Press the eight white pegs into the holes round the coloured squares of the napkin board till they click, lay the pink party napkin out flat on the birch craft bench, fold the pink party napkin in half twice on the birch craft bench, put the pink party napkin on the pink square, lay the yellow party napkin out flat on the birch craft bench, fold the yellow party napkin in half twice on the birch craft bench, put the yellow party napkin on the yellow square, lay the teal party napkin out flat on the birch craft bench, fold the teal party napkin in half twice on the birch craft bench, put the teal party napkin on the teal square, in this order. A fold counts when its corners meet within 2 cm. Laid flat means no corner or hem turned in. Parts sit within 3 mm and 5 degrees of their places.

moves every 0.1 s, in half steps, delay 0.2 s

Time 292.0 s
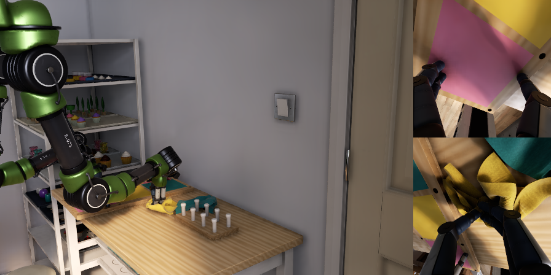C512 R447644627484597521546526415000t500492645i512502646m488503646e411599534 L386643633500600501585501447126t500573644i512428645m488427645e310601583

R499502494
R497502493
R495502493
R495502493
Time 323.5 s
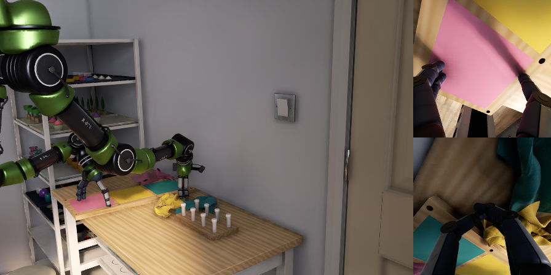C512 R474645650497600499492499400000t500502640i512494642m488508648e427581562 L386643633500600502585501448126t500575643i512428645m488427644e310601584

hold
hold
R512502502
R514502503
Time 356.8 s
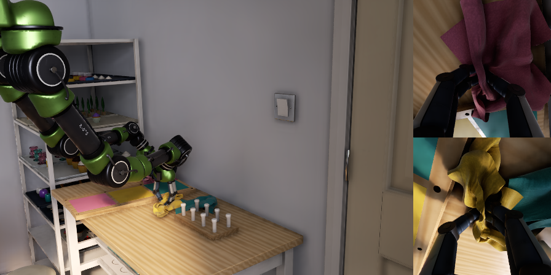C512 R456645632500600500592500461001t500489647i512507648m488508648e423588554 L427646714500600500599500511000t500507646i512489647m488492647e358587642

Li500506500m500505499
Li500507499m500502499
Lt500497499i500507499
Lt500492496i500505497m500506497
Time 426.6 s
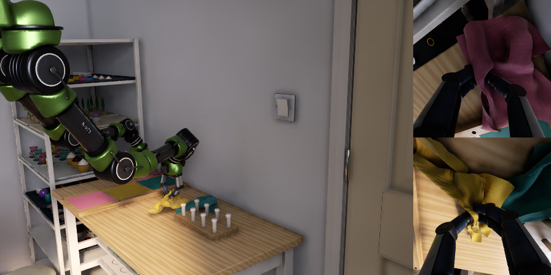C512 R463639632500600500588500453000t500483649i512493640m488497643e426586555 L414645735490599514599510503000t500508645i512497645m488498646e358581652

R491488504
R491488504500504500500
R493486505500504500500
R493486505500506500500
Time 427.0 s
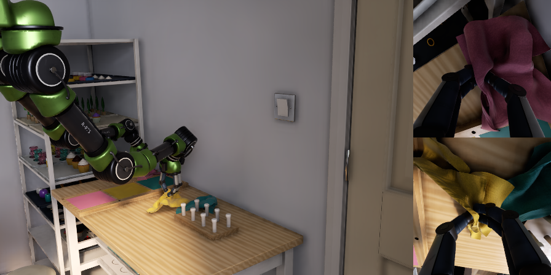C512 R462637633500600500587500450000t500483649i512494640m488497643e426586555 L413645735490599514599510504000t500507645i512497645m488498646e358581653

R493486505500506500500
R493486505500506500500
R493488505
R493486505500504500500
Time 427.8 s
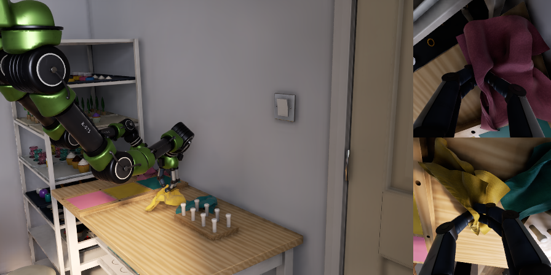C512 R460633636500600499584500445000t500484649i512494640m488497643e425586556 L413645736490598514599510504000t500507645i512497645m488498646e358581653

R493488507500504500500
R491488506500504500500
R491488504500506500500
R489490504
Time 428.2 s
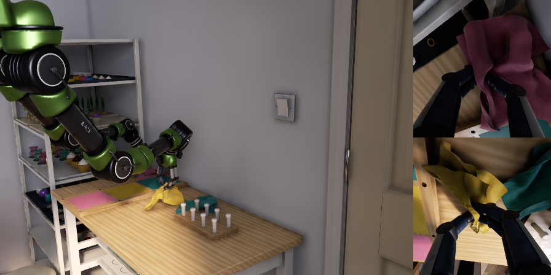C512 R459632637500600499582500443000t500484649i512495640m488497643e424586557 L413645736490598514599510504000t500507645i512497645m488498646e358581653

R489490504500506500500
R489492504502506500500
R489490504502506498500
R489492504500506500500
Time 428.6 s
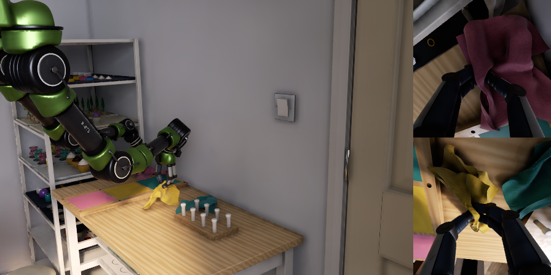C512 R457630638500600499580500441000t500484649i512495640m488497643e424586557 L413645736490598514599510504000t500507645i512497645m488498646e358581653

R489492506500506500500
R489492506500506500500
R489490506i500485492
R489490504500504500500
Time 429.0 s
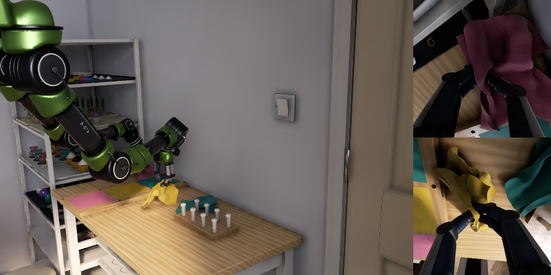C512 R455629640500600499578500438000t500484649i512495641m488497643e423586557 L413645736490598514599510504000t500507645i512497645m488498646e358581653

R489490504500506500500
R487492504500506500500
R487494504500506500500
R487494506500506500500
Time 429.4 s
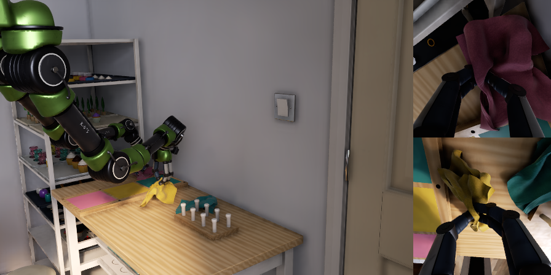C512 R454628641500600499576499436000t500484649i512495641m488497643e422586557 L413645736490598514599510504000t500507645i512497645m488498646e358581653

R487496506502506500500
R487496504502506500500
R487496504500506500500
R487496504500506500500
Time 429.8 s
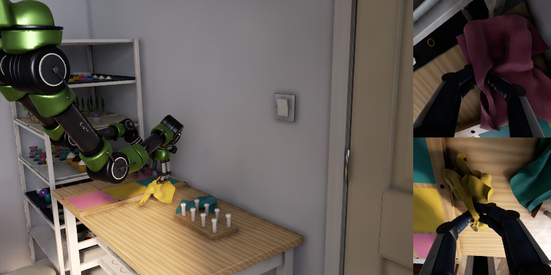C512 R451627642500600499574500433000t500484649i512495641m488497643e421587558 L413645736490598514599510504000t500507645i512497645m488498646e358581653

R485496503
R485496503500506498500
R485496503
R487496504500506500500
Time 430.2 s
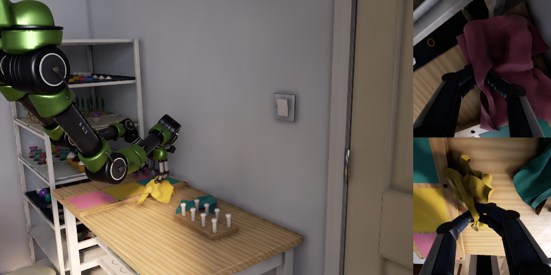C512 R449627643500600499572500431000t500485649i512495641m488497643e420587557 L413645736490598514599510504000t500507645i512497645m488498646e358581653

R487496504500506500500
R487496504500506500500
R487496506502506500500
R485496505502506500500
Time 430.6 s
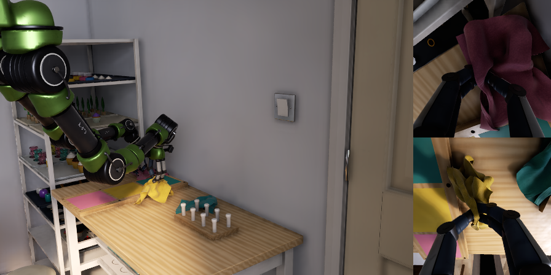C512 R447626644500600499570499428000t500486648i512496641m488498643e418588557 L413645736490598514599510504000t500507645i512497645m488498646e358581653

R485496505
R485496503500506500500
R487496504500506500500
R487498504500506500500
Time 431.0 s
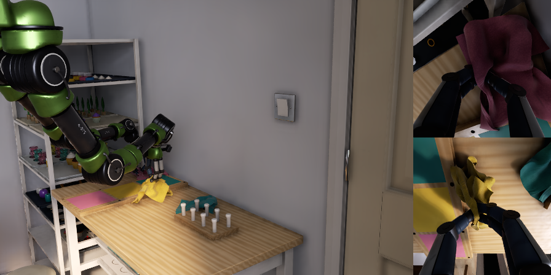C512 R445626645500600499568500426000t500486648i512496641m488498643e417588557 L413645736490598514599510504000t500507645i512497645m488498646e358581653

R487498504500506500500
R485498503500506500500
R485496503
R485496503500506500500m500482489
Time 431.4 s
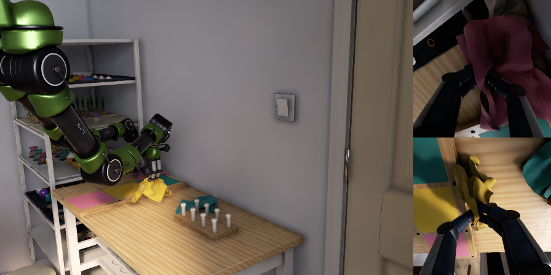C512 R443626646500600499565499424000t500486648i512496641m488498643e416588557 L413645736490598514599510504000t500507645i512497645m488498646e358581653

R485498505
R485500505500506500500
R487500504500506500500
R487502504
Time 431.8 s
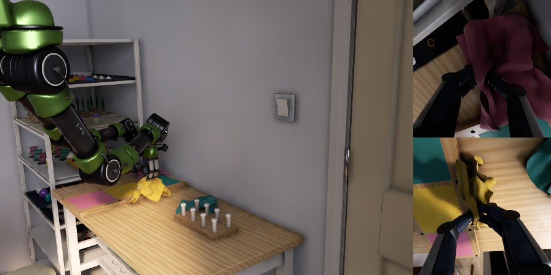C512 R440625647500600499563499422000t500486648i512496641m488498643e415589557 L413645736490598514599510504000t500507645i512497645m488498646e358581653

R487502504500504498500
R485502505502506498500
R485502505502506500500
R487502504500506500500
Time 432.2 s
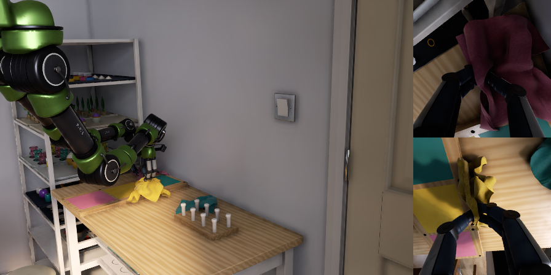C512 R438626648500600499560499420000t500486648i512496641m488498643e414589558 L413645736490598514599510504000t500507645i512497645m488498646e358581653

R487502504500506500500
R487502504
R487502506500504500500
R487500506500504500500
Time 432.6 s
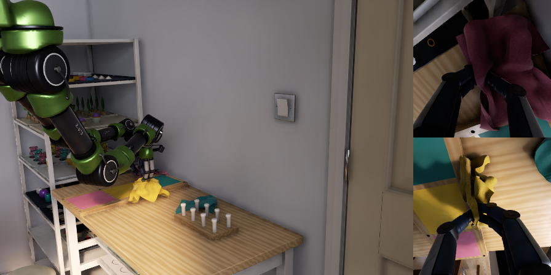C512 R436627649500600499557499418000t500486648i512496641m488498643e413589557 L413645736490598514599510504000t500507645i512497645m488498646e358581653

R487502506500506500500
R487504504
R489508502
R489508502502504500500
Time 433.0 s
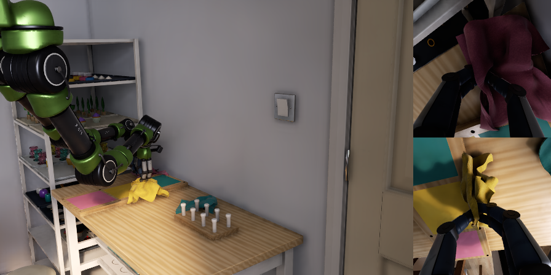C512 R434627650500600499555499417000t500486648i512496641m488498643e412589558 L413645736490598514599510504000t500507645i512497645m488498646e358581653

R489508504
R489508504500504500500t500541473
R489508504
R489508504500504498500
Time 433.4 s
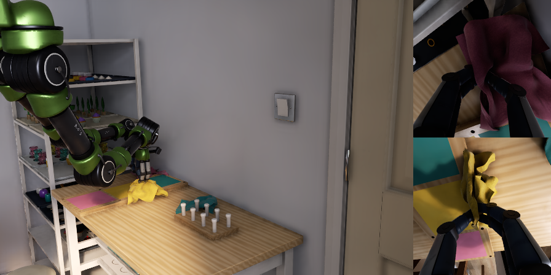C512 R432629651500600499554500416000t500486648i512496641m488498643e411590557 L413645736490598514599510504000t500507645i512497645m488498646e358581653

R489506504
R487506504500504500500
R489506504
R489508504500504500500
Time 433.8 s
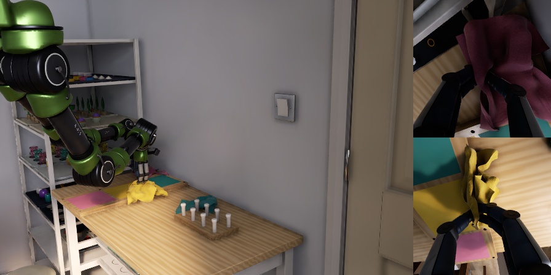C512 R430630652500600499552499415000t500486648i512496641m488498643e410590558 L413645736490598514599510504000t500507645i512497645m488498646e358581653

R489508504
R489508504502504500500
R489508504
R489508504500504500500
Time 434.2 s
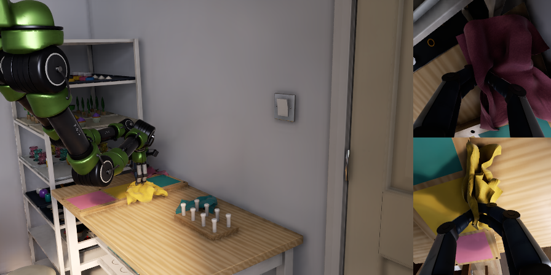C512 R428632653500600499550499414000t500486648i512496641m488498643e409590558 L413645736490598514599510504000t500507645i512497645m488498646e358581653

R489508504
R491506504
R493504503502502500500
hold
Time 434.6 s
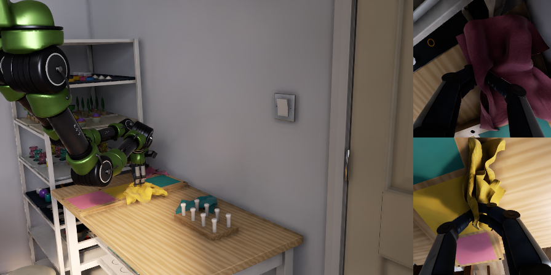C512 R427634654500600499549499413000t500486648i512496641m488498643e408590558 L413645736490598514599510504000t500507645i512497645m488498646e358581653

R498500498
hold
hold
hold
hold
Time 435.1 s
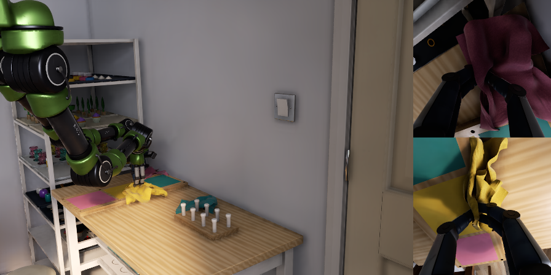C512 R426634655500600499548500412000t500486648i512496641m488498643e408590558 L413645736490598514599510504000t500507645i512497645m488498646e358581653

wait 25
R500498502
R499498506
R498498512
R497498514
R497496514
R496496511
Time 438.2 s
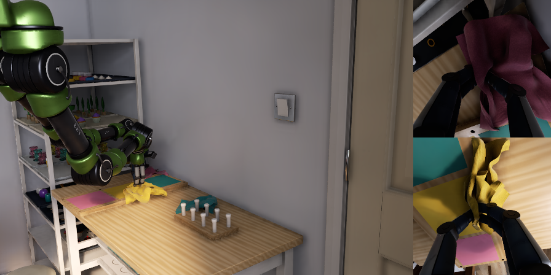C512 R426634656500600499548499412000t500486648i512496641m488498643e408589559 L413645736490598514599510504000t500507645i512497645m488498646e358581653

R496498511
R496498511
R498498512
R498498512
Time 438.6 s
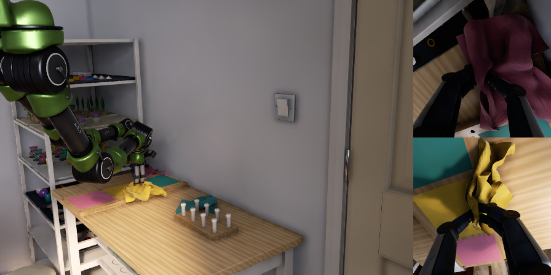C512 R425634659500600499548500412000t500486648i512496641m488498643e408588561 L413645736490598514599510504000t500507645i512497645m488498646e358581653

R498498512
R498498512
R498498512
R498498512i500483491
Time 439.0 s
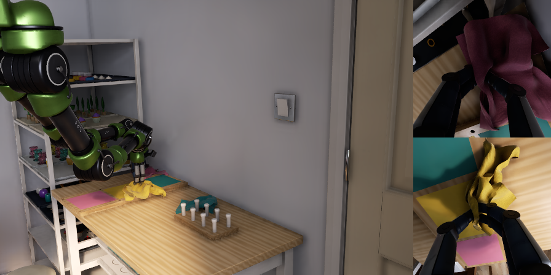C512 R425634661500600499548499412000t500486648i512496641m488498643e409587563 L413645736490598514599510504000t500507645i512497645m488498646e358581653

R498496512
R498498512
R498498512
R497498514
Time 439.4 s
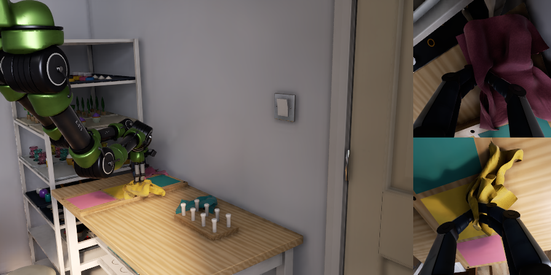C512 R425634663500600499548500412000t500486648i512496642m488498643e409585565 L413645736490598514599510504000t500507645i512497645m488498646e358581653

R497498514
R497498514
R495498513
R495498513
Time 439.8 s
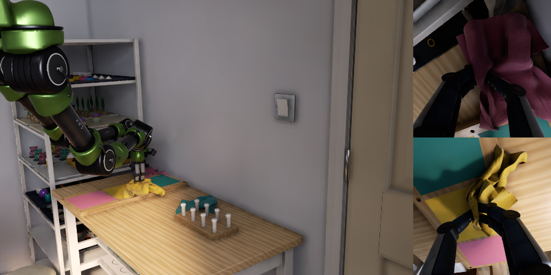C512 R425634666500600499548499412000t500486648i512496642m488498643e409583567 L413645736490598514599510504000t500507645i512497645m488498646e358581653

R497496514
R498498512
R498500512
R500500512
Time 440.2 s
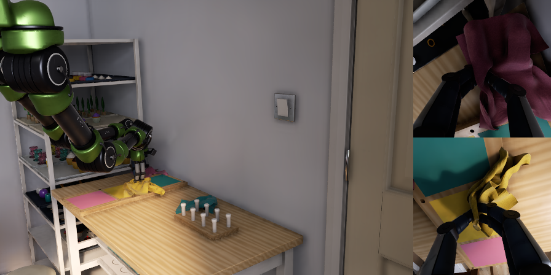C512 R424634668500600499548499412000t500486648i512497642m488498643e409582570 L413645736490598514599510504000t500507645i512497645m488498646e358581653

R500500512
R500500512
R498502512
R500500512
